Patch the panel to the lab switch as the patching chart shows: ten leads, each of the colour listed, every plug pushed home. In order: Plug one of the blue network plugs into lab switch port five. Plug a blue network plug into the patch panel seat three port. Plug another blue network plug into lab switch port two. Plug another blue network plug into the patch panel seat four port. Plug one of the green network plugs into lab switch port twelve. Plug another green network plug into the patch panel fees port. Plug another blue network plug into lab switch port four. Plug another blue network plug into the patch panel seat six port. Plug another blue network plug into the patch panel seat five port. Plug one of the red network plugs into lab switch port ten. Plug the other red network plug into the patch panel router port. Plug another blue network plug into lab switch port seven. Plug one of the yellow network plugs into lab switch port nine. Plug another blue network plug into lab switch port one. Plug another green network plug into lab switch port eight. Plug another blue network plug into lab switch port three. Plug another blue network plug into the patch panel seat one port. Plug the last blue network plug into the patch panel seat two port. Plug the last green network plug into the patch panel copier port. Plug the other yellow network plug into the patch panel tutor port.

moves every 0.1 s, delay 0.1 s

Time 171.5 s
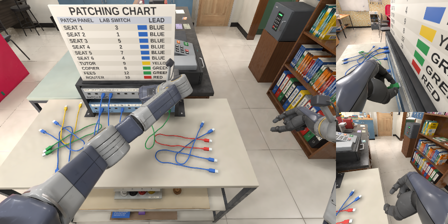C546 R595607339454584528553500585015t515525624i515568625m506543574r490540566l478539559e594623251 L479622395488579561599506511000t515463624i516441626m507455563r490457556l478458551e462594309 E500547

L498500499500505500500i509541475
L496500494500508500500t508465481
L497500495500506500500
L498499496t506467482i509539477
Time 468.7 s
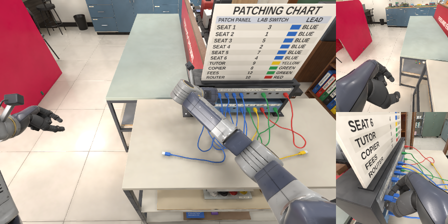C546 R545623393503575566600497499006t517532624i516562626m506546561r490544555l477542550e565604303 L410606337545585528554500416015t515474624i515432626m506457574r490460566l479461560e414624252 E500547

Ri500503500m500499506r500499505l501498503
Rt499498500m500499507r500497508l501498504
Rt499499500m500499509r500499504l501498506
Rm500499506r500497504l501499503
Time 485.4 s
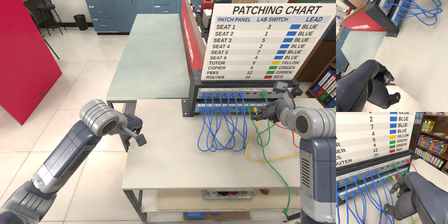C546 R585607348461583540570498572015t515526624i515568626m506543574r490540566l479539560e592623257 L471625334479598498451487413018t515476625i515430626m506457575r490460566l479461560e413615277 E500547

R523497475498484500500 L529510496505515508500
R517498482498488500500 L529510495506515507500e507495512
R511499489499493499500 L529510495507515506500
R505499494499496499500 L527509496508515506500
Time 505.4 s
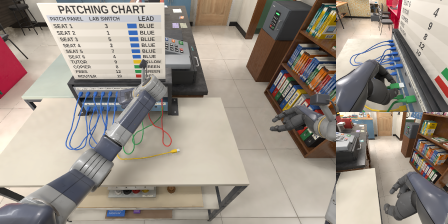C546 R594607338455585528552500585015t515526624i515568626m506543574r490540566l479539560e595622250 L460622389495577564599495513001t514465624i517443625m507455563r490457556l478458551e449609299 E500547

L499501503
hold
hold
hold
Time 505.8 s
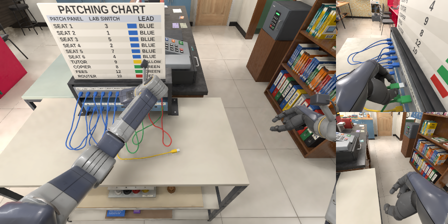C546 R594606338455585528552500585015t515526624i515568626m506543574r490540566l479539560e595622250 L460623391495577563599495514001t514465624i517443625m507455563r490457556l478458551e450607300 E500547

hold
hold
hold
hold
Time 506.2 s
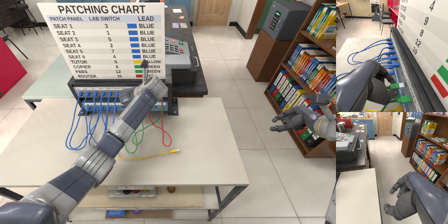C546 R594607338454585528552500585015t515526624i515568626m506543574r490540566l479539560e595622250 L460623391495577563599495514001t514465624i517443625m507455563r490457556l478458551e450608300 E500547

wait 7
L499499500
L498498501
L498498501
L498498501
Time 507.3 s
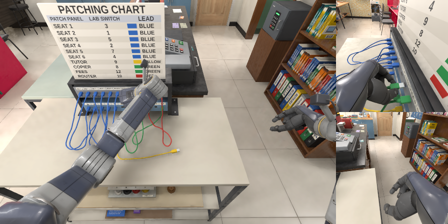C546 R594606338455585528552500585015t515526624i515568626m506543574r490540566l479539560e595622250 L460623392495577563599496514001t514465624i517443625m507455563r490457556l478458551e450607300 E500547

L498499502
L499499501
hold
hold
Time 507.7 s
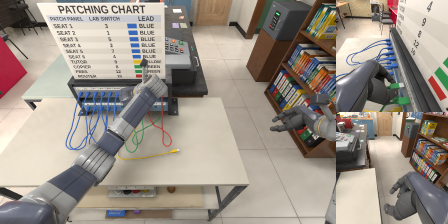C546 R594606338455585528552500585015t515526624i515568626m506543574r490540566l479539560e595622250 L459623393495577563599495514001t514465624i517443625m507455563r490457556l478458551e450607301 E500547

hold
hold
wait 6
L499500498
L499500497t504471488
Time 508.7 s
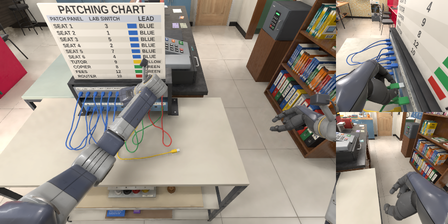C546 R594606338455585528552500585015t515526624i515568626m506543574r490540566l479539560e595622250 L459623393495577563599495514001t514465624i517443625m507455563r490457556l478458551e450607301 E500547

L499500498
L499499500
L499499502
L499499503e499494505
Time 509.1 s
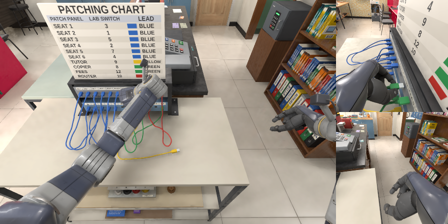C546 R594606338455585528552500585015t515526624i515568626m506543574r490540566l479539560e595622250 L459623393495577563599496514001t513465624i516443625m507455563r490457556l478458551e450607300 E500547

hold
L499499501
hold
hold
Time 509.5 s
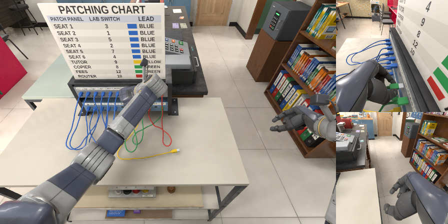C546 R594607338455585528552500585015t515526624i515568626m506543574r490540566l479539560e595622250 L459623394494577563599496514001t512465624i516443625m507455563r490457556l478458551e450606302 E500547

hold
hold
hold
Lt507472487
hold
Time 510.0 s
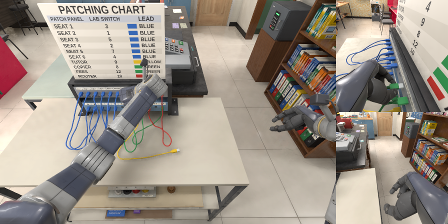C546 R594607338454585528552500585015t515526624i515568626m506543574r490540566l479539560e595622250 L459623394494577563599496514001t512465624i516443625m507455563r490457556l478458551e450606302 E500547

hold
hold
hold
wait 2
L500499498501500499500
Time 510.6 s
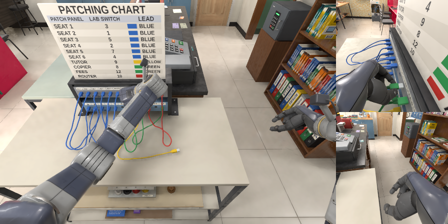C546 R594607338455585528552500585015t515526624i515568626m506543574r490540566l479539560e595622250 L459623394494577563599496514001t513465624i516442625m507455563r490457556l478458551e450606302 E500547

L500498495502499499500
L499499496501499500500
hold
L499499499
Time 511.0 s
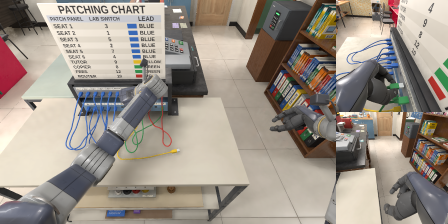C546 R594607338455585528552500585015t515526624i515568626m506543574r490540566l479539560e595622250 L460623392494576564599495515001t514465624i516443625m507455563r490457556l478458551e450606301 E500547

L500499500
hold
hold
hold
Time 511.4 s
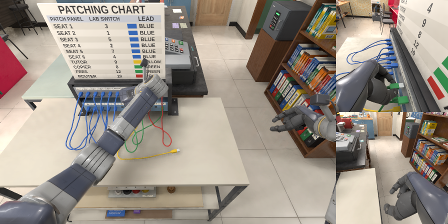C546 R594607338455585528552500585015t515526624i515568626m506543574r490540566l479539560e595622250 L460623393494576564599495515001t514465624i516443625m507455563r490457556l478458551e450606301 E500547

hold
hold
hold
hold
hold
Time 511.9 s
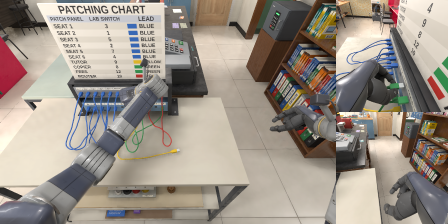C546 R594607338455585528552500585015t515526624i515568626m506543574r490540566l479539560e595622250 L460623393494576564599495515001t514465624i516443625m507455563r490457556l478458551e450606301 E500547

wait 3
L498500499
L498501499
L499500501
L499499502
hold
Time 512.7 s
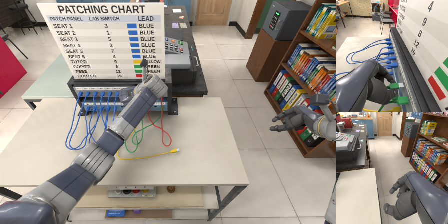C546 R594607338455585528552500585015t515526624i515568626m506543574r490540566l479539560e595622250 L460623393494577564599495515001t513465624i516443625m507455563r490457556l478458551e450606301 E500547

L499499501
hold
hold
hold
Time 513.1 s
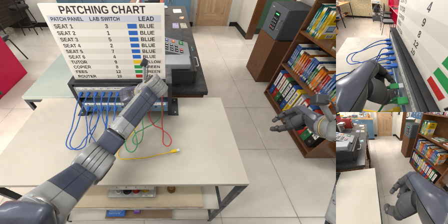C546 R594607338454585528552500585015t515526624i515568626m506543574r490540566l479539560e595622250 L459623393494577564599495515001t513465624i516443625m507455563r490457556l478458551e450606302 E500547

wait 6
L499499498
L499499495501500500500
L499499495501500500500
L499499498
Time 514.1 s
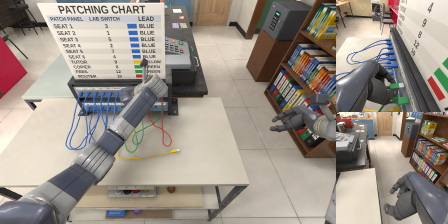C546 R594607338455585528552500585015t515526624i515568626m506543574r490540566l479539560e595622250 L460623393494576564599495515001t514465624i516443625m507455563r490457556l478458551e450606301 E500547

hold
L499499500
hold
hold
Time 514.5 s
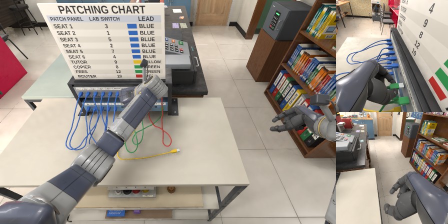C546 R594607338455585528552500585015t515526624i515568626m506543574r490540566l479539560e595622250 L459623393494576565599495515001t514465624i516443625m507455563r490457556l478458551e450607301 E500547

hold
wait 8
L499500500499500500500
L499500500498500500500
L500499501
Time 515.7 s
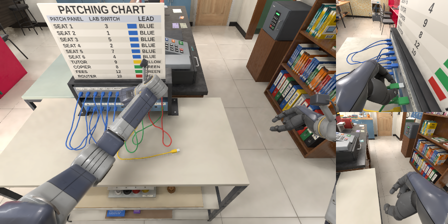C546 R594607338455585528552500585015t515526624i515568626m506543574r490540566l479539560e595622250 L459623393494576564599495515001t514465624i516443625m507455563r490457556l478458551e450606301 E500547

L500498502499500500500
hold
L499499500
hold
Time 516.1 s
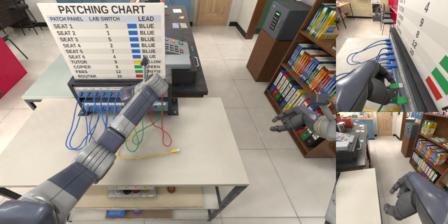C546 R594607338455585528552500585015t515526624i515568626m506543574r490540566l479539560e595622250 L460623394494578563599495515001t514465624i516443625m507455563r490457556l478458551e451605302 E500547

hold
hold
hold
hold
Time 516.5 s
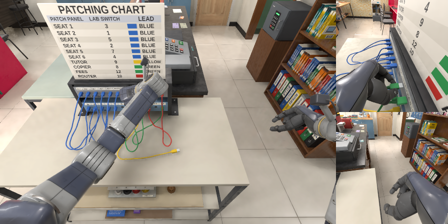C546 R594607338455585528552500585015t515526624i515568626m506543574r490540566l479539560e595622250 L460623394494578563599495515001t514465624i516443625m507455563r490457556l478458551e451605302 E500547

L499500500501500499500
L499500501502499499500
L500499501
L501499502501500500500t507472488
hold
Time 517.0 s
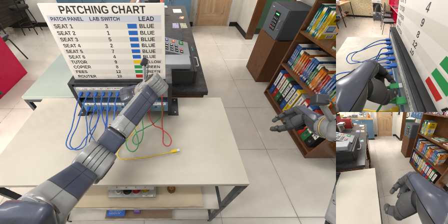C546 R594607338455585528552500585015t515526624i515568626m506543574r490540566l479539560e595622250 L460623394494577564599494516001t513465624i516442625m507455563r490457556l478458551e451605302 E500547

L500499501
hold
hold
hold
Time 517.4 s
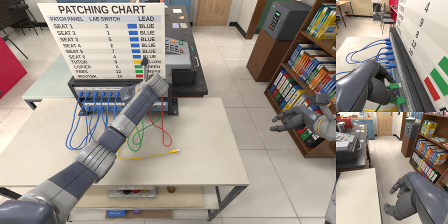C546 R594607338455585528552500585015t515526624i515568626m506543574r490540566l479539560e595622250 L460623395494576564599494516001t514465624i516442625m507455563r490457556l478458551e451605302 E500547

L501499503t507468485i507533483
L502499506t508462480i508538477
L502498508i509539476
L502499510t509462480
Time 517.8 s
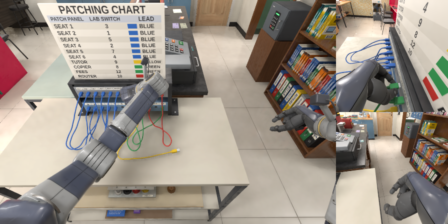C546 R594606338455585528552500585015t515526624i515568626m506543574r490540566l479539560e595622250 L460623396494577564599495516000t513464624i516442626m507455563r490457556l478458551e452604303 E500547

L501499509i509540475
L501499504
L500500500
L499500495
